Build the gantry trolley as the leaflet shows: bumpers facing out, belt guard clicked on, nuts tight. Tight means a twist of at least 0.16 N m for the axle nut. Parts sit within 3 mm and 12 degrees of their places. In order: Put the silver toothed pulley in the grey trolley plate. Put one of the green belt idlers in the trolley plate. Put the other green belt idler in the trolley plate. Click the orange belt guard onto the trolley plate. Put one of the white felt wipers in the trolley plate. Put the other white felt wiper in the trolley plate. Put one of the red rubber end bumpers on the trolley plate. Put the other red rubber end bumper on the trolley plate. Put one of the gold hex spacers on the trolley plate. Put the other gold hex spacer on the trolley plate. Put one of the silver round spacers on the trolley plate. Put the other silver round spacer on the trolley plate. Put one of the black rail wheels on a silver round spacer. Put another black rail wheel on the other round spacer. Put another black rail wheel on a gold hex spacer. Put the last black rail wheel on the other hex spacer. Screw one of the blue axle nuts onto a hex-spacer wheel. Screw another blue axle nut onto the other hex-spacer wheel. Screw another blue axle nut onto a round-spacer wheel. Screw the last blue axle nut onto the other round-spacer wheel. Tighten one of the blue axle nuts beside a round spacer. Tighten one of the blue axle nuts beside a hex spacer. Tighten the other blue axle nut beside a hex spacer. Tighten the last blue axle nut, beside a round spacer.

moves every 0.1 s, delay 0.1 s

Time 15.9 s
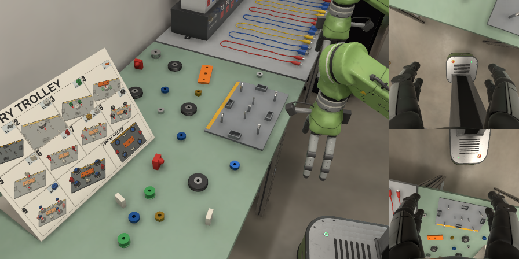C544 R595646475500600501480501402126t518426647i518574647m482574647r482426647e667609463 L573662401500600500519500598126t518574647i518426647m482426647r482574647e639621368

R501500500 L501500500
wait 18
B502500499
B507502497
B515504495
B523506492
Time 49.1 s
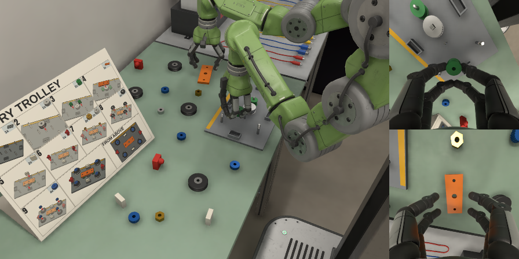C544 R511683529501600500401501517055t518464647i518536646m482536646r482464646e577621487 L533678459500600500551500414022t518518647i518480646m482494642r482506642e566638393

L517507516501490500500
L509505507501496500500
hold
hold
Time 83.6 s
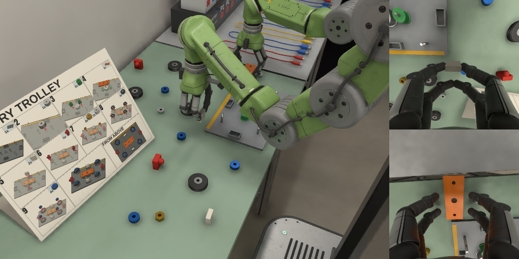C544 R549691530500600500588500453055t518465647i518536647m482536646r482464647e603616477 L501672451500600500457500410024t518518647i518478647m482494642r482506642e552634397

R501510499t500512500i500488500m500488500r500512500
Rt500511500i500489500m500488500r500511500
Rt500503499i500493499m500495499r500505499
Rt500505498i500490498m500492498r500509498
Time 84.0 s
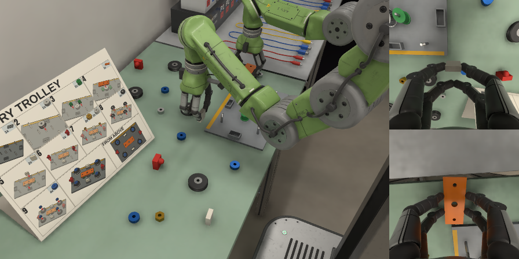C544 R549692530499600501588501453039t518474647i518529647m482527647r482472647e603617477 L502672450500600500457500410024t518518647i518478647m482494642r482506642e552634397

R501505499t500508497i500486496m500488496r500514496
hold
hold
hold
hold
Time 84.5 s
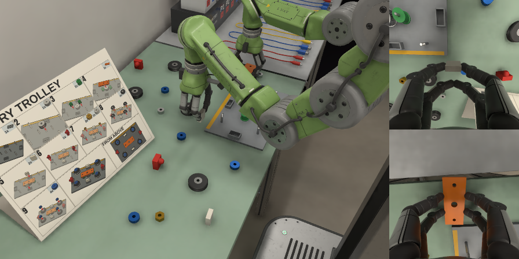C544 R549692531499600500588501453037t518474646i518527646m482526646r482473646e603617477 L502672450500600500457500410024t518518647i518478647m482494642r482506642e552634397

hold
R502501498
R502489498
R501474496
R496463482
R492465462
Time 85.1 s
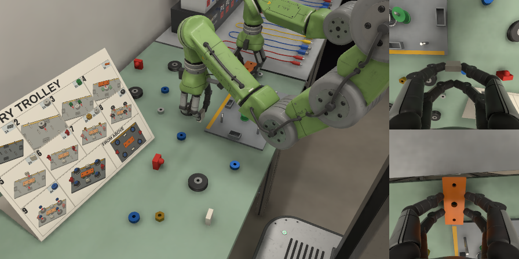C544 R549686529499600500588501453037t518474646i518527646m482526646r482473646e605614475 L501673451501600500457500410024t518518647i518478647m482494642r482506642e552634397

R490479445500499499500e512499478
R491494435
R494500431499498500500
R496500432
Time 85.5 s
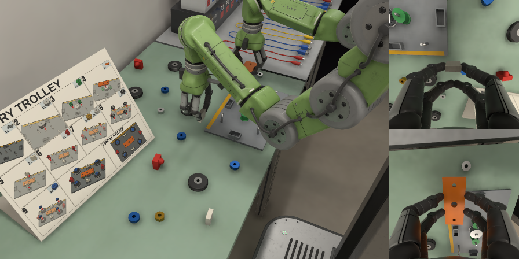C544 R544678506500600501589501454037t518474646i518527646m482526646r482473646e612615465 L502672450500600500457500410024t518518647i518478647m482494642r482506642e552635397

R500501435499498500500
R504504440
R505507455
R504509471
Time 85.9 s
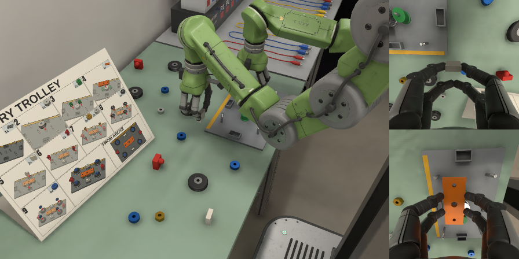C544 R544680480499600502590501456037t518474646i518527646m482526646r482473646e620616461 L501672450501600500457500410024t518518647i518478647m482494642r482506642e552635397

R503506485
hold
hold
R500499500499499500500
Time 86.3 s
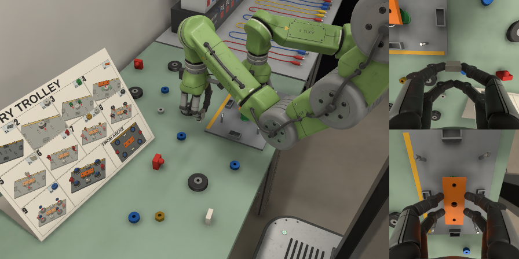C544 R545682474500600501590501456037t518474646i518527646m482526646r482473646e621617461 L501672451501600500457500410024t518518647i518478647m482494642r482506642e552635397

hold
R501499499
R501500499
R500501499
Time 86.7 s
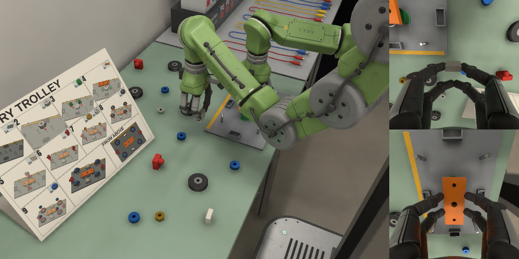C544 R545682474500600500590500457037t518474646i518527646m482526646r482473646e621617461 L501672450500600500457500410024t518518647i518478647m482494642r482506642e552635397

R499501499500498500500
hold
R501500500
hold
